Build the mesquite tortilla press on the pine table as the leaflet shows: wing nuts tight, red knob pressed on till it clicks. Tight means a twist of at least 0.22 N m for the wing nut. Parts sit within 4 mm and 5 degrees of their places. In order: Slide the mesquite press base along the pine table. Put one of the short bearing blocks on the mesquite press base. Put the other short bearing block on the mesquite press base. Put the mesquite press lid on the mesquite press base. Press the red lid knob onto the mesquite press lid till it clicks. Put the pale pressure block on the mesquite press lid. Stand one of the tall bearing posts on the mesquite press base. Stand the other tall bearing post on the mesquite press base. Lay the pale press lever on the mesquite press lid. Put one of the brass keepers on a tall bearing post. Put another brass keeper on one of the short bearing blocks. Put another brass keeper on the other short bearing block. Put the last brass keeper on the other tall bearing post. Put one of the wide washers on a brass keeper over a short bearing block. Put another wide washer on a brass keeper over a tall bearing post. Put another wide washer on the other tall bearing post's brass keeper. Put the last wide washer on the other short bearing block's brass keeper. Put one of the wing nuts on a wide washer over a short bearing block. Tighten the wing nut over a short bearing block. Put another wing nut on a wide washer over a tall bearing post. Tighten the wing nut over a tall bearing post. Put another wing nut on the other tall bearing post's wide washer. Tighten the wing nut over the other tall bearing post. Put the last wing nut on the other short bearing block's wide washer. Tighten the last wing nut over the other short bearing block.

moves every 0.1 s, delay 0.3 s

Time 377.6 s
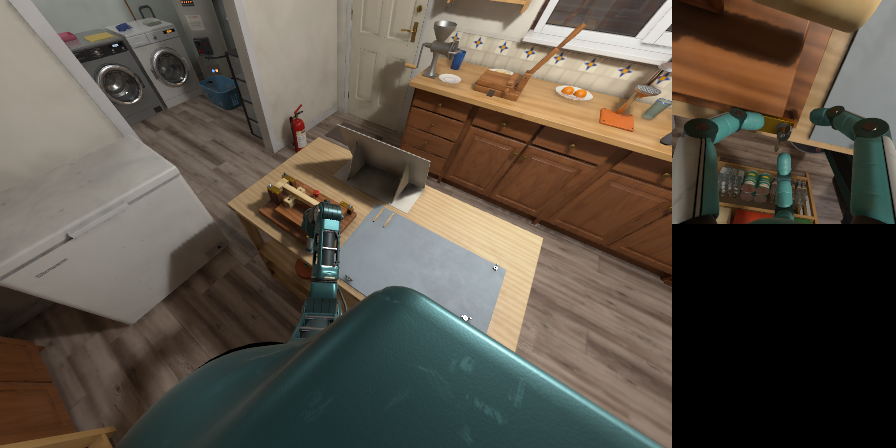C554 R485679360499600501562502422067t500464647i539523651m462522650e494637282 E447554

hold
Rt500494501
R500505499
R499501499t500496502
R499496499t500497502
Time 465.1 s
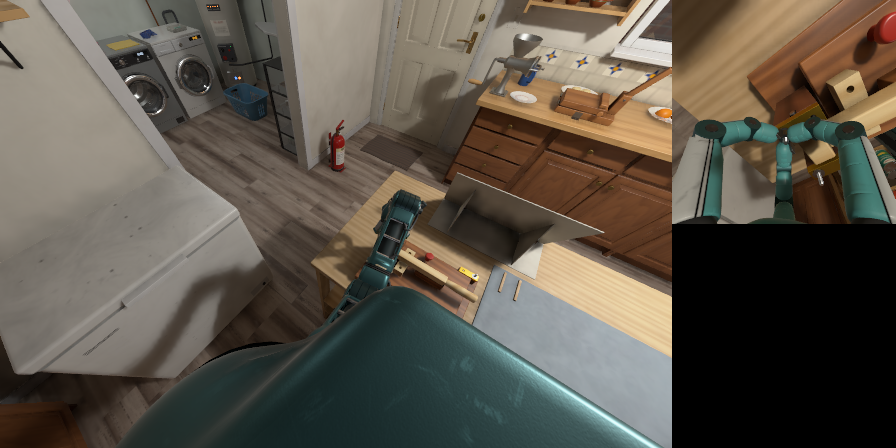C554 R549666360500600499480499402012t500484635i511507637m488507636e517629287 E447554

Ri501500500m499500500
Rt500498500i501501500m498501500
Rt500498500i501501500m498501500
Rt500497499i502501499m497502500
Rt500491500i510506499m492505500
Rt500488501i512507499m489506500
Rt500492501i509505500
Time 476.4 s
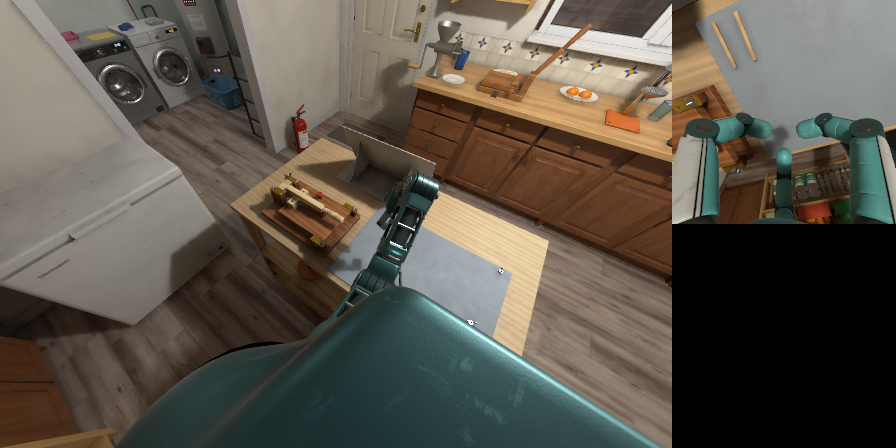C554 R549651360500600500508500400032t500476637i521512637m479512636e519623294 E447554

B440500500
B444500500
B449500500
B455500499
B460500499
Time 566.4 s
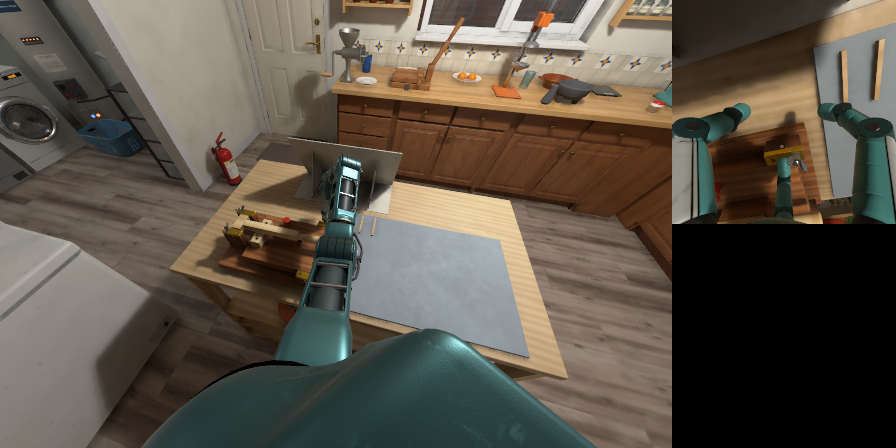C550 R501652394500600499551500414090t500448652i546526652m453527653e502604314 E455550

R510500495m502499500
R509501492m501500500
R508501490
R506501489m499501500
R503501489m497502500
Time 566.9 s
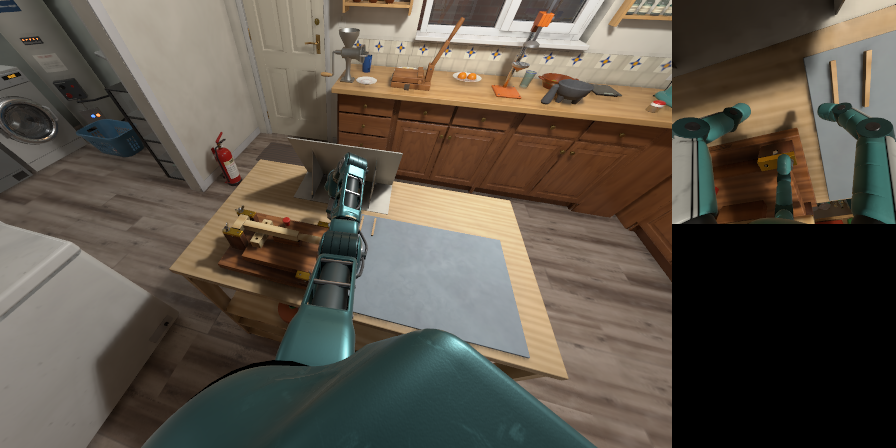C550 R505652394500600500550500414086t500448652i546526652m458524653e505603314 E455550

R501501488m495503500
R498502488m494503500
R495502489m493504500
R491502492m492504500
R489501495m492505500
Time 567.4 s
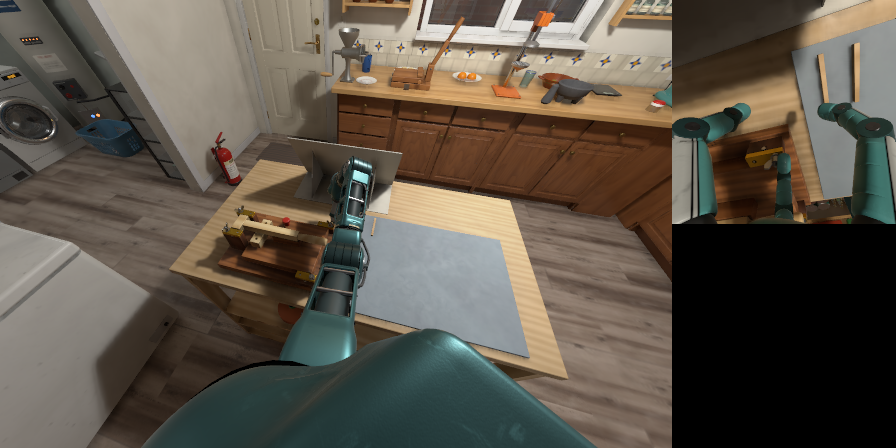C550 R507652389500600500550500413084t500448653i546526652m460523652e506609310 E455550

R489501499
R489500503m494504500
R489500506m495503500
R489500508
R491500510m498501500
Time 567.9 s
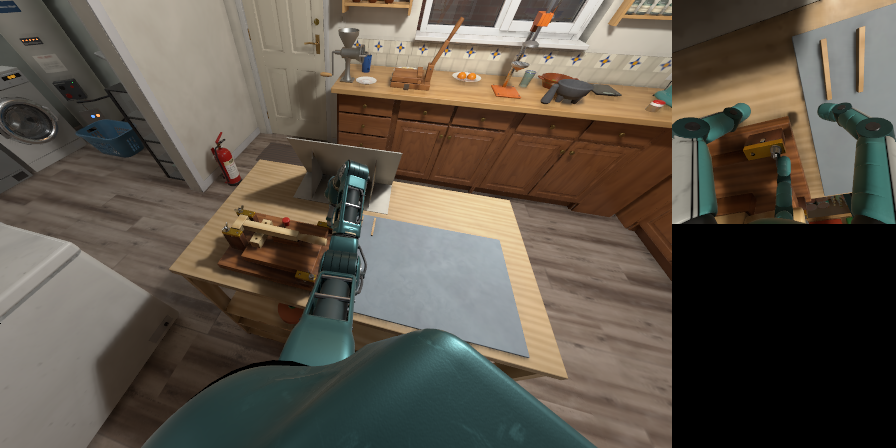C550 R504652386500600500551500414089t500448653i546526652m454526652e504613308 E455550

R493499511m501499500
R496499512m503498500
R500500512m505497500
R503500511m507496500
R506500508m508495500
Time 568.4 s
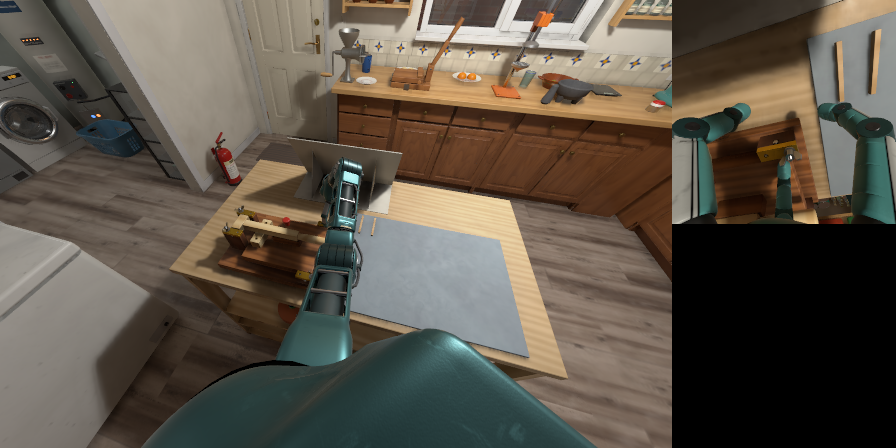C550 R500652390500600499551499414094t500448653i546526652m448530652e502609311 E455550

R508500505m509495500
R510499503m509495500
R510500499m508495500
R510500496m507496500
R509501493
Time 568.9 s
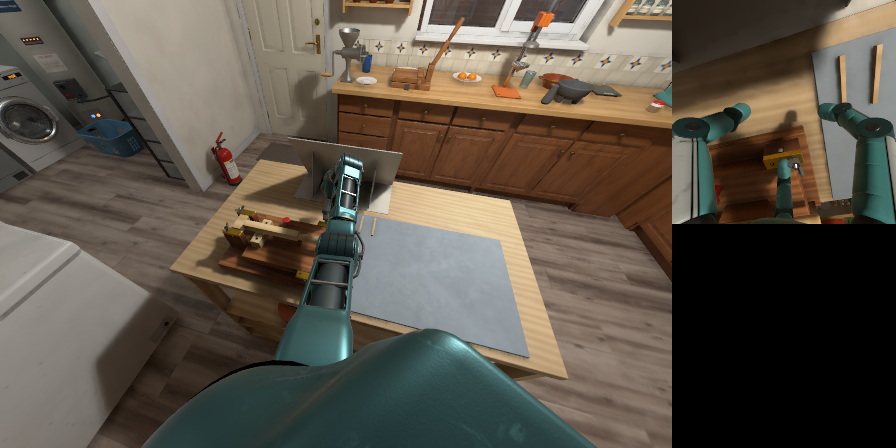C550 R502652394500600499551500414091t500448652i546526652m451528652e503603314 E455550

R509501491
R507501489m501499500
R505501488m499501500
R502501488m496502501
R499502488m495503501
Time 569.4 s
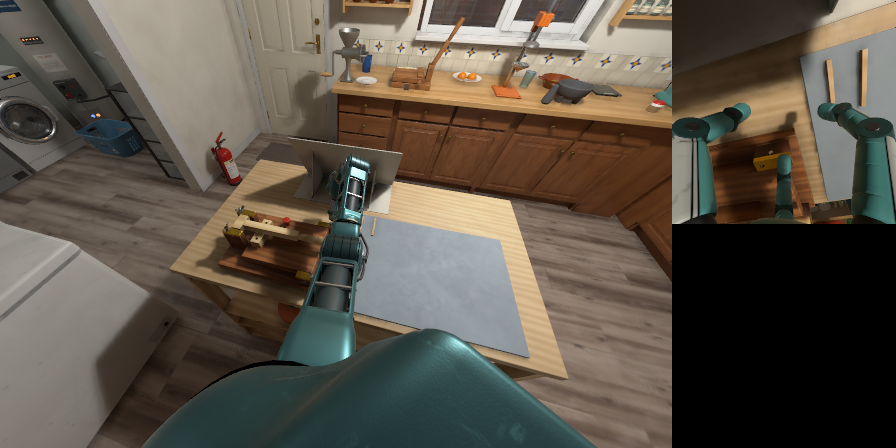C550 R506652393500600500550500413085t500448653i546526652m459524652e505605313 E455550

R495502489m493504501
R492502491m492504500
R490502494m491505500
R489502498m491505500
R488501501m492505500
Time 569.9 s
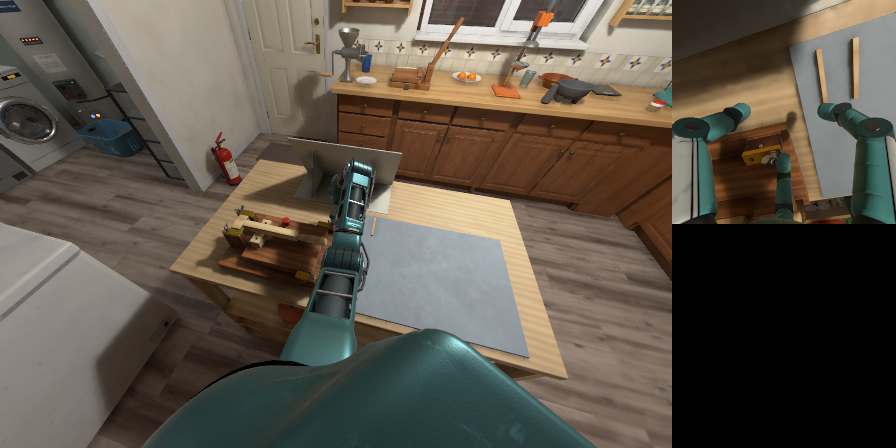C550 R507652388500600500550500414084t500447653i546526652m460523653e505611309 E455550

R488500505m494504500
R489500507
R490500509
R492500510m501500500
R494499512m503498500
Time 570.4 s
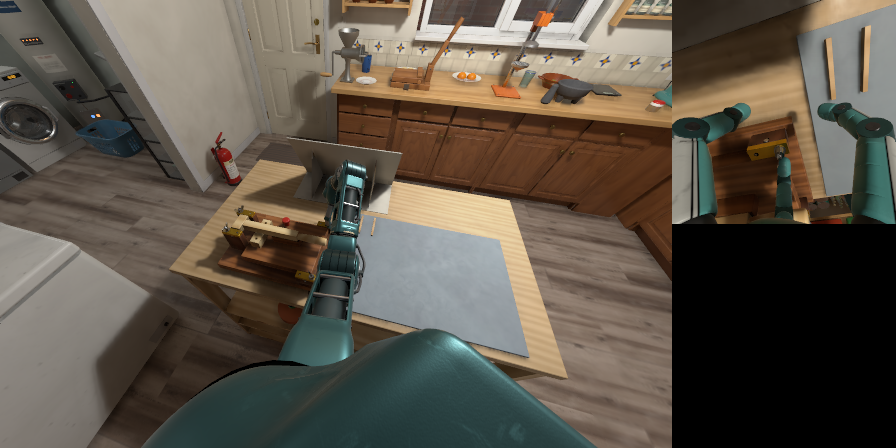C550 R503652387500600500551500414090t500447653i546526652m452528653e503612309 E455550

R498500512m505497500
R502500512m506496500
R505500509m508496500
R507499506m509495500
R506497504m510494500
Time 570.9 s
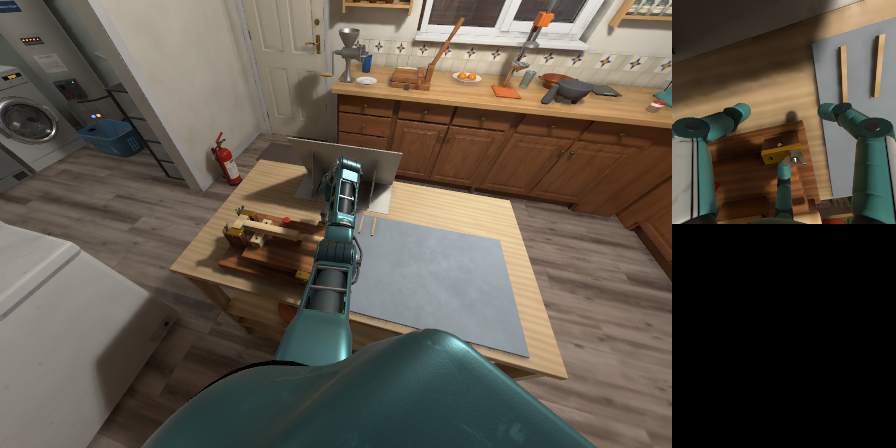C550 R500652392500600499551499414094t500448652i546526652m448530652e502607313 E455550

R504494503m511494499
R503490501m512493499
R503487500
R502490499m503498500
R500495499m497502501
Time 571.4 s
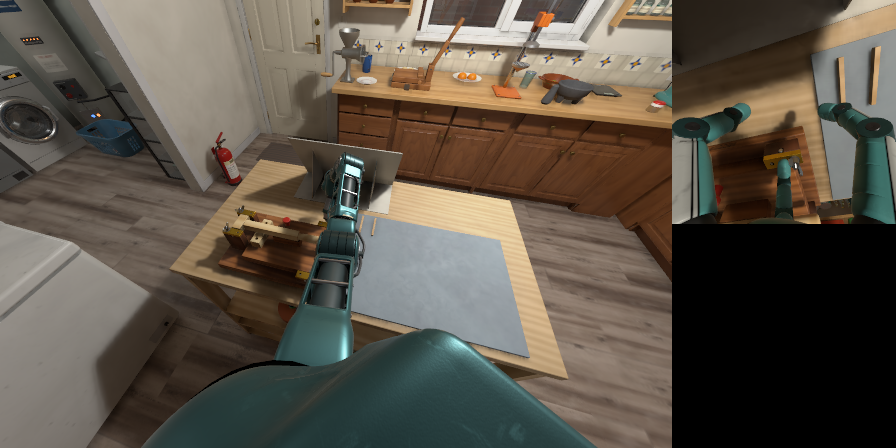C550 R502651395499600500550500414091t500448652i546526652m451528652e503602315 E455550

Rm495503501
hold
hold
hold
R498500495500490500500t500504500i496498500m504498500
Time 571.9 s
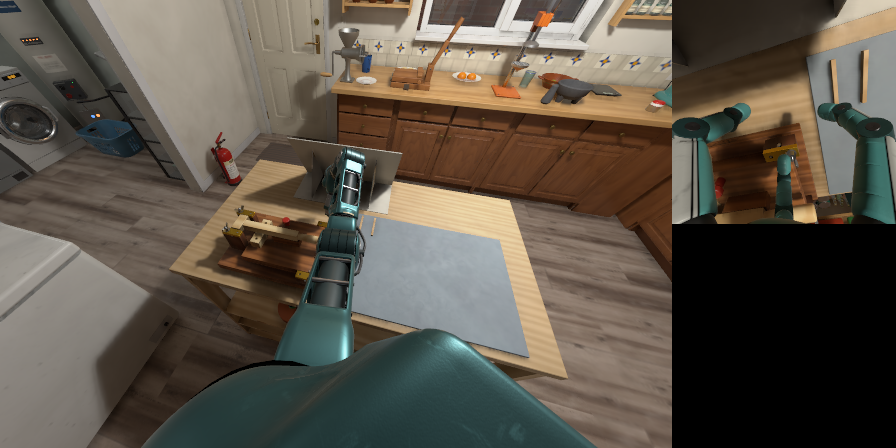C550 R503648395500600500551500414087t500448653i546526652m457525652e503601315 E455550

R496500489500479500500t500510498i491495498m509495496
R494500484500471500500t500512494i489494494m510494493
R494500483500467500500t500512490i490494491m510494490
R494501482500466500500t500511487i489494487m511494488
R494501482499466500500t500511490i492495492m508496493
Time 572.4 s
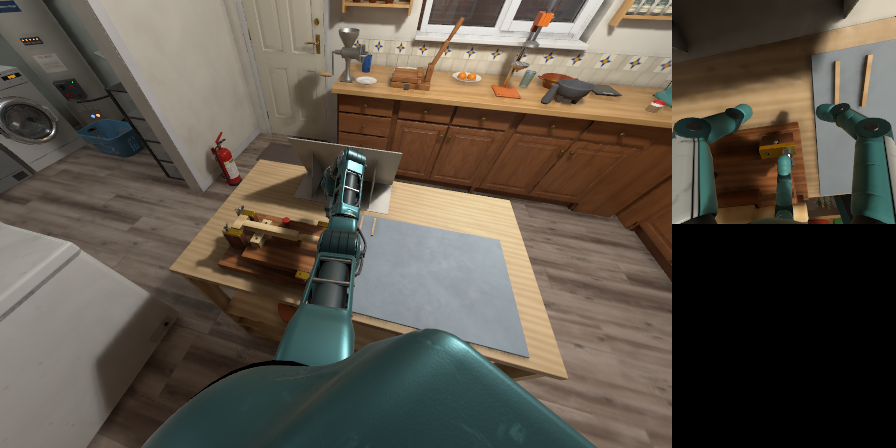C550 R502648393500600500562500422080t500452652i542524652m459524652e504602315 E455550

R494500482499466500500t500508498i493496499m507496499
R494499483499467501500t500495505i500500498m499500498
R494501485499470501500t500496500i499500497m500500497
R496503488499476500500t500498496
R497509493499486500500t500505495i498499499m502499499
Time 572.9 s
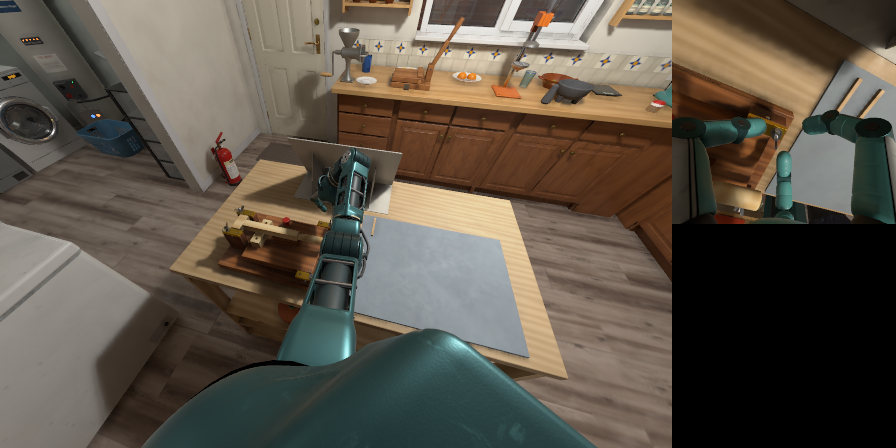C550 R499648384501600500596499471044t500471638i527515639m474515639e505603314 E455550

R499515497t500503498i496498498m504498498
R500519499t500510495i486492492m514492492
R500519500t500499499i500500501m500500501
R500512500t500500501i504502502m497502502
Ri507504504m493504504
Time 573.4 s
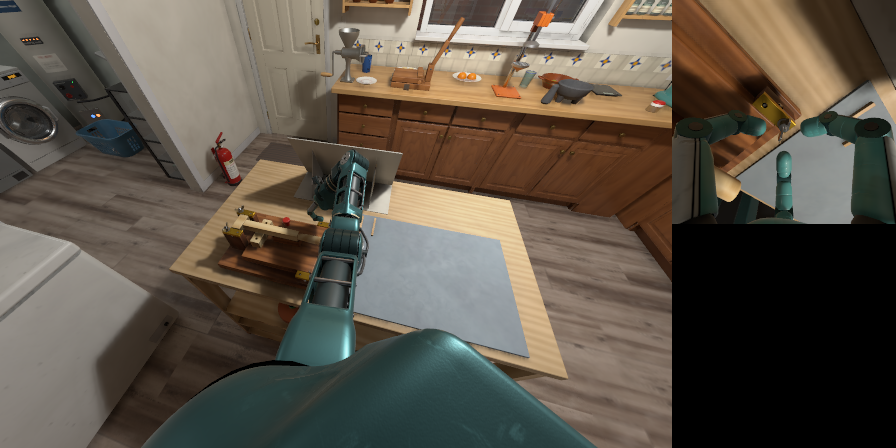C550 R497651379500600500600500505041t500470637i524514636m475514636e505602315 E455550

hold
hold
Rt500505500i498499500m502499500
Rt500507500i496498500m504498500
Ri496498500m504497500
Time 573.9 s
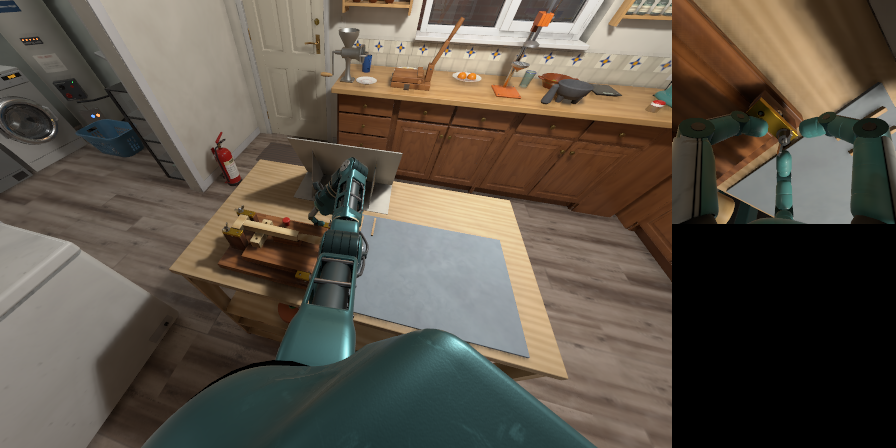C550 R497657379500600499600500505040t500472637i524514636m475514636e505602315 E455550

Rt500504500i496498500m504498500
Ri496498500m504498500
Rt500503500i496498500m504498500
Rt500503500i496498500m501500500
Rt500504500i496497500
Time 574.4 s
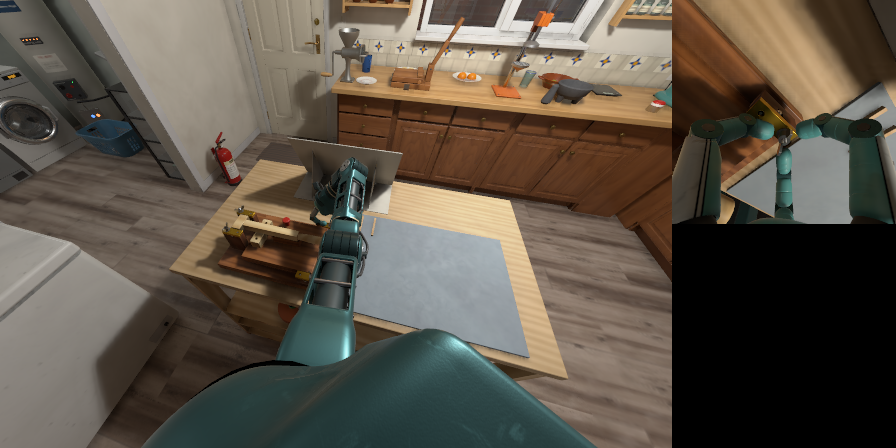C550 R497657379500600499600500505028t500479637i520511636m480512637e505602315 E455550

Rt500504500i496497500
Rt500504500i496497500
Rt500504500i500500499
Rt500504500i501500500
Rt500504500
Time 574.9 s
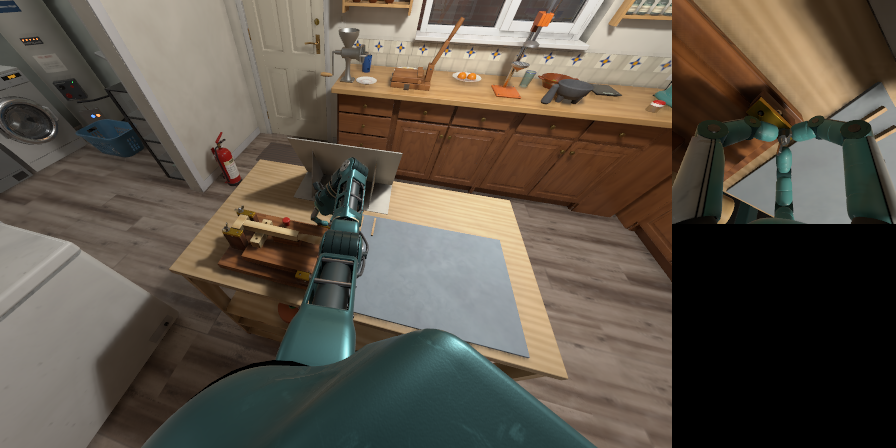C550 R497657379500600499600500505020t500484637i514508637m481511637e505602315 E455550

Rt500502498i496497498m504498498
Rt500507493i487493491m512493492
Rt500512489i481489484m519489485
Rt500514489i481489483m519490486
hold
hold
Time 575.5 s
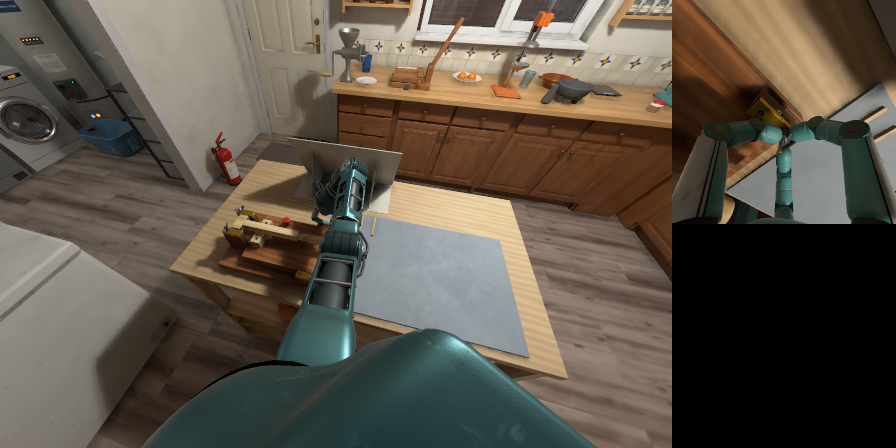C550 R497657379500600499600500505014t500488636i513507636m483510635e505602314 E455550

R499499499500507500500
R499499499500515500500
R500499499501525500500
R499499499501532499500
R499499499500536499500
R499499499500537500500
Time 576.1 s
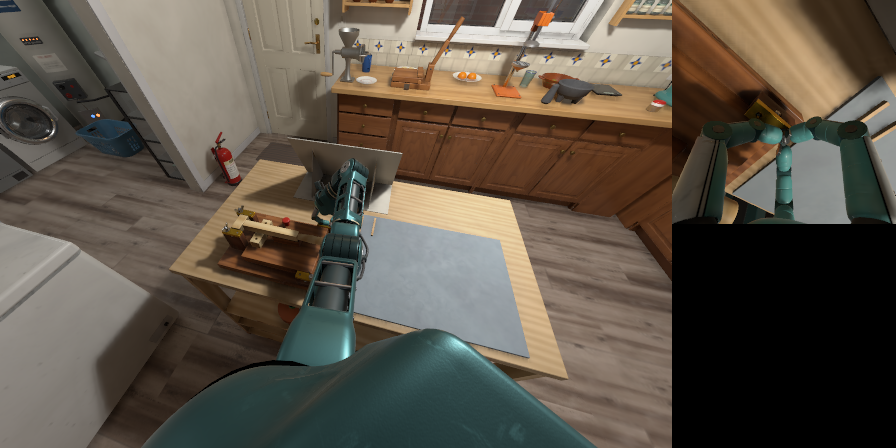C550 R497657378500600499600500495013t500488636i513507636m484509636e505605313 E455550

R499499499500537500500
R499499499500537500500
R498499499500534500500
R498499499501531499500i481488482
R498499500500527499500
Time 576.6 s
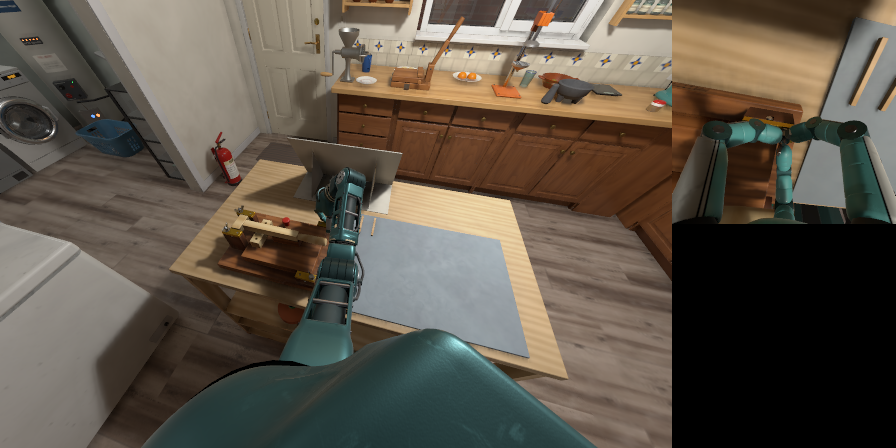C550 R497657378500600499579500439013t500488636i512507636m484509636e502617305 E455550

R498499500500524500500
R498499500500520500500
R498499500500517499500
R498499500500513499500
R498499501500508499500
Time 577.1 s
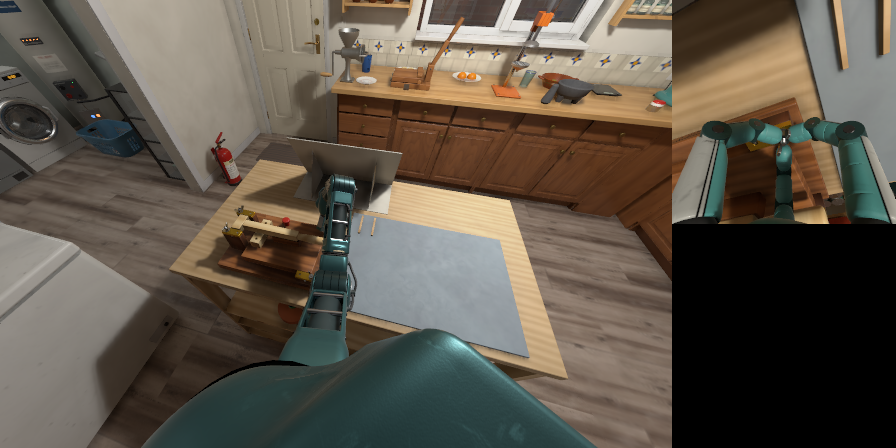C550 R497657378499600499538500408012t500488636i511506637m484509636e499623301 E455550

R498499501500504499500t500513490i483489481m517490486
hold
Ri483489481
Rt500514490i483489481m516490487
Rt500510493i487491486m513492490
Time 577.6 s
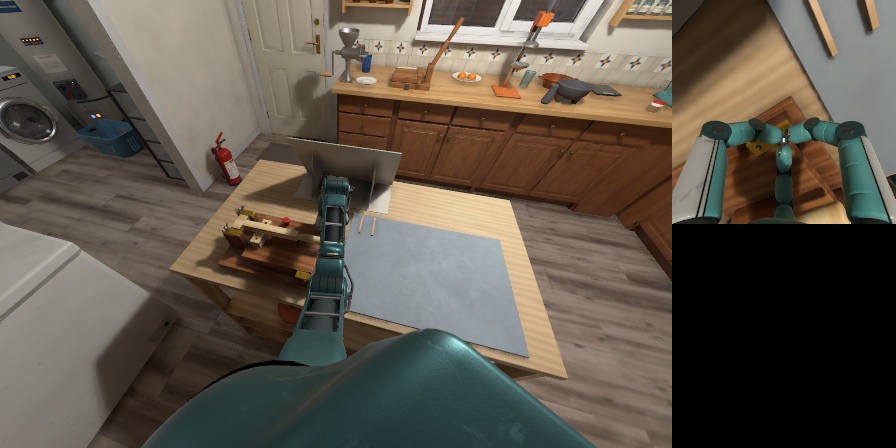C550 R497657379499600500521500402012t500488635i511506637m484509635e497624300 E455550

Rt500504498i495497496m505497497
Rt500499500i501500500m500500501
Rt500498500i501501500m499501500
Rt500498500i502501500m498501500
Rt500498500i503501500m497502500
Rt500493500i507504500m494503500
Rt500488501i511506500m488507501
R498499501t500489501i510506500m487508501
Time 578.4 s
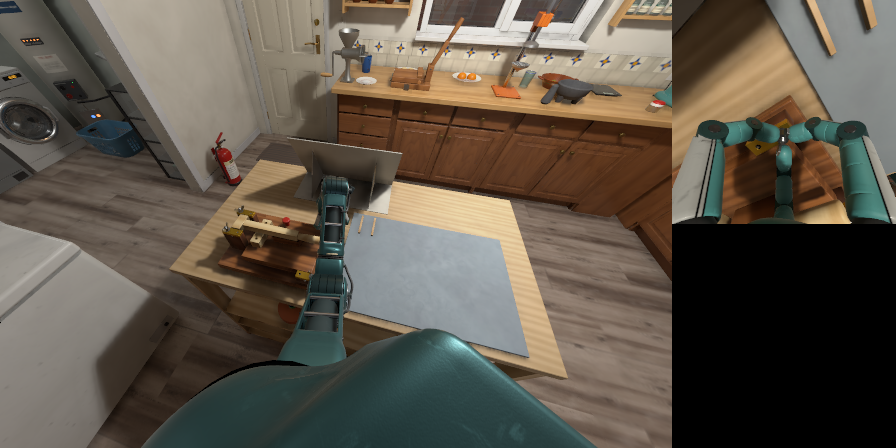C550 R497657378500600500520500402015t500485636i512507637m483510635e497624300 E455550

Rt500493500m492504500
Rm499500500
Rm504498500
Rm505497500
hold
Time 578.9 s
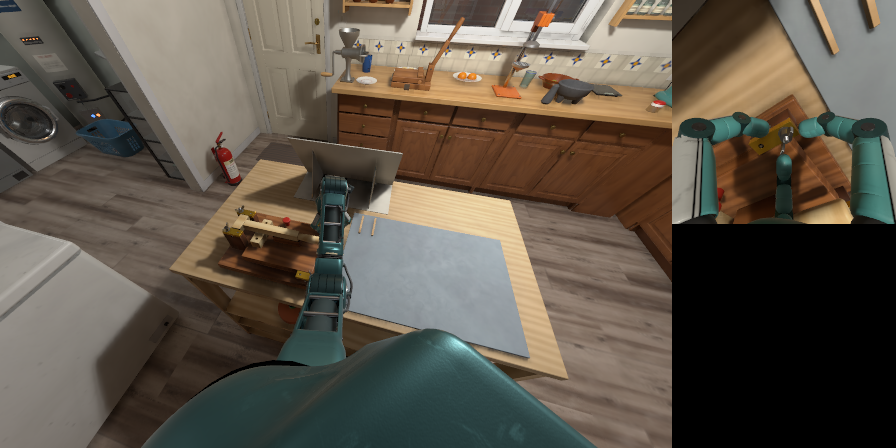C550 R497657379500600500520500402043t500472636i524514637m470517636e497624300 E455550

R500500500500499500500
R500500500500493500500
R501499499500486500500
R501499500500476500500
R500500500500467500500
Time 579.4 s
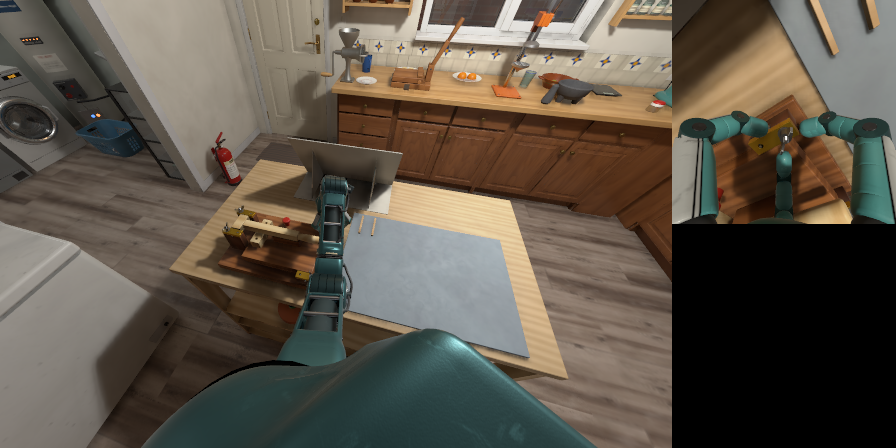C550 R497657379500600500521500402040t500472636i524514637m475514636e497624300 E455550

R500500500500458500500
R500500500499454501500
R501499500500456501500
R500500500500461501500
R500500500500467500500
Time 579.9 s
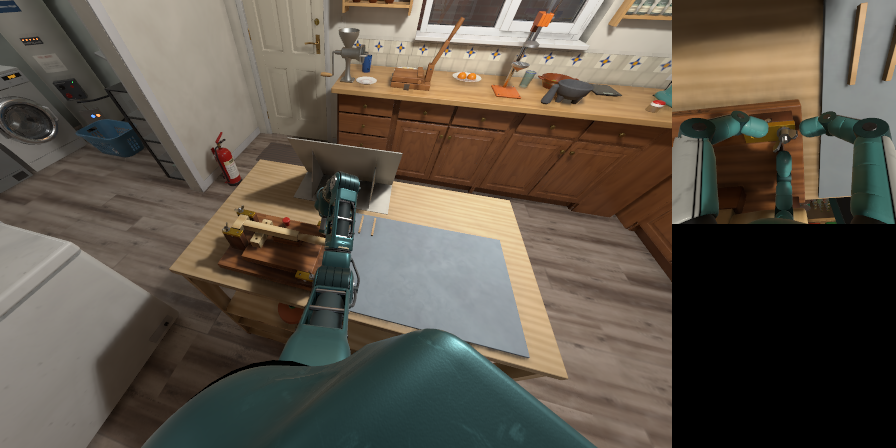C550 R497656378501600500570499428040t500472636i524514637m475514636e501620303 E455550

R500499500500474500500
R500499500500485500500
R500500500
hold
hold
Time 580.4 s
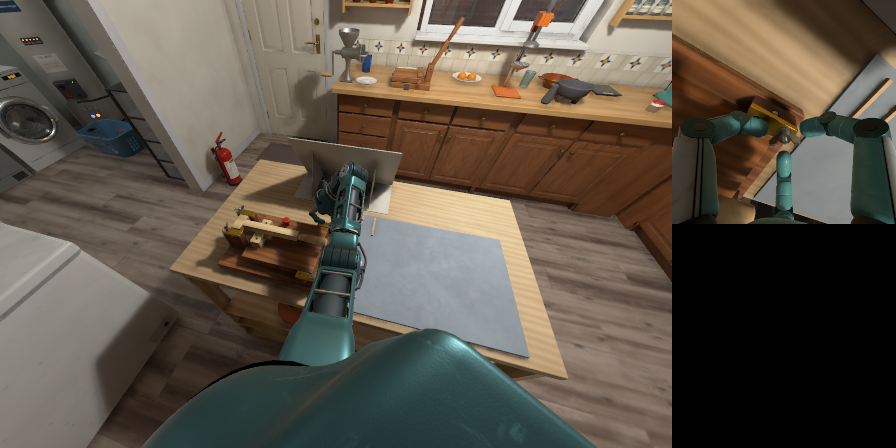C550 R497656378500600500598500481040t500472636i524514637m475514636e504610310 E455550

R500500500500500500500t500502500i497498500m502499500
Rt500504500i495497500m504498500
Rt500504500m504498500
Rt500504500i495497500m504498500
Rt500503500i495497499m504498500
Rt500503500i495497500m504498500
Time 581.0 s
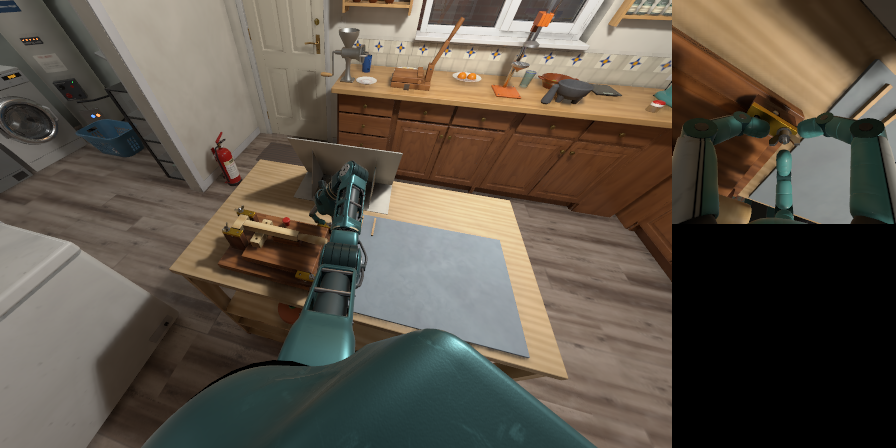C550 R497657378500600500598500482034t500474636i521512637m478513636e505609311 E455550

Rt500503500i496497500m504498500
Rt500504500i496498500m504498500
Rt500504500i495497500m504498500
Rt500504500i495497500m504498500
Rt500504500i495497499m504498500
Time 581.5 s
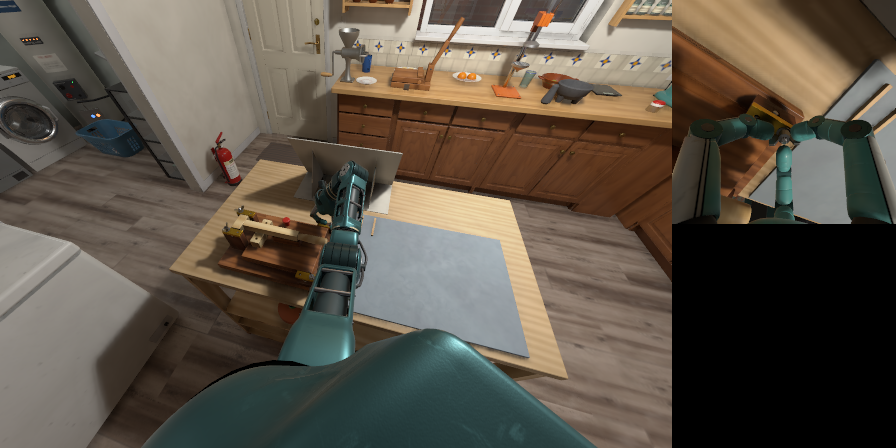C550 R497656378500600500598500482021t500479636i515508637m483510636e505609311 E455550

Rt500504500i494497499m504498500
Rt500504500i494497499m499500500
Rt500504500i494496498
Rt500505500i493496498m500500499
Rt500502498i494496495m505497497
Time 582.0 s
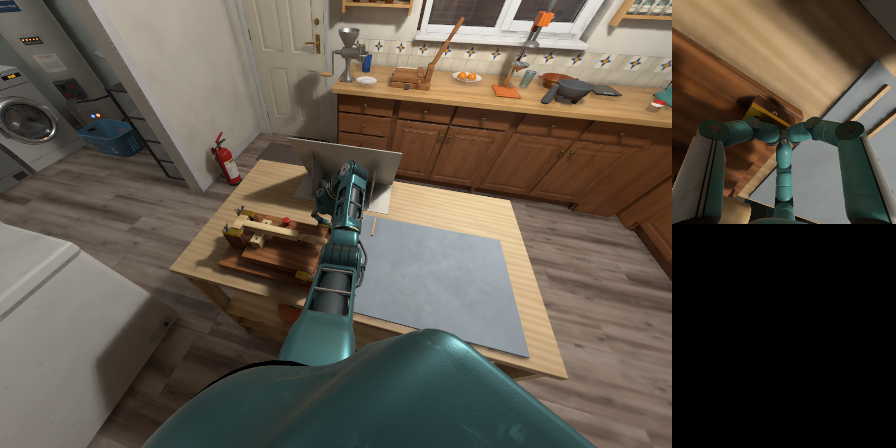C550 R497656379500600500598500482012t500486636i511507638m487508637e504609311 E455550

Rt500507494i487492488m513493491
Rt500512490i480489480m519489484
Rt500513489i478487477m521488482
Rt500513490
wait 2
R500500498500507500500
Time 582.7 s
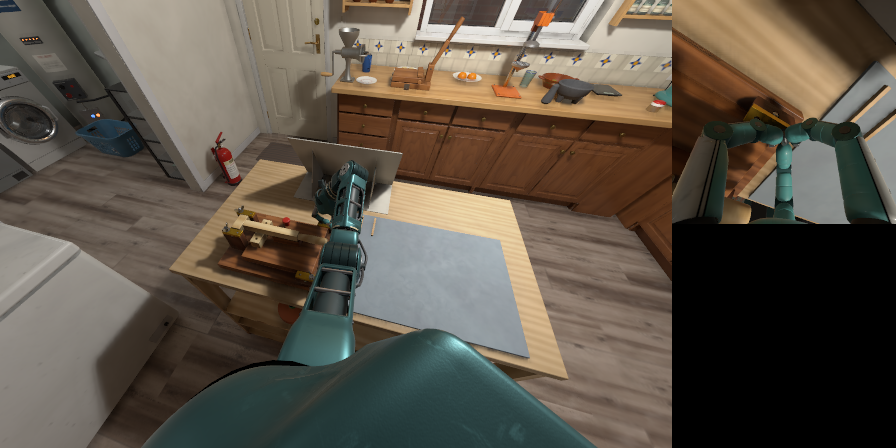C550 R497656379500600500598500482008t500489635i509505638m487508636e505609311 E455550

R500500498500515500500
R500500498500523500500
R500500497499529500500
R500500497500529500500
R500500497500527500500
R500500497500523500500
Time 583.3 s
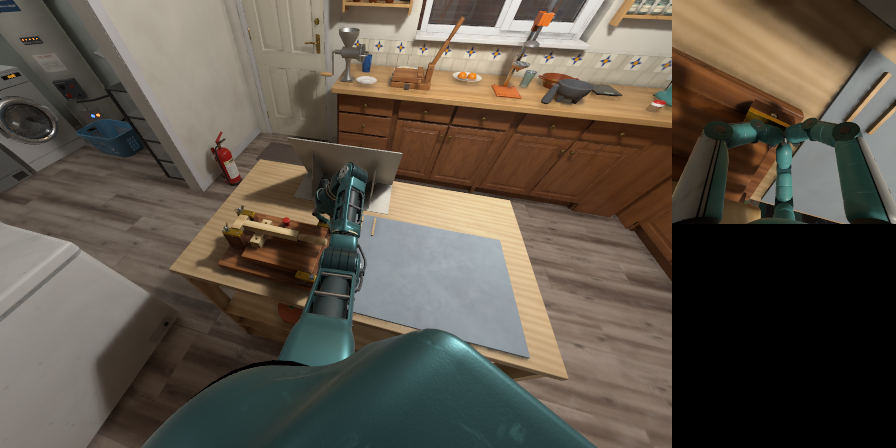C550 R497656379500600500594500466008t500490635i509505638m486508636e504612308 E455550

R499500496500520500500
R499500496500516500500t500511491i478489477m522488481
R499500496500513501500i478489477
Ri478489478m523488481
Ri478490478
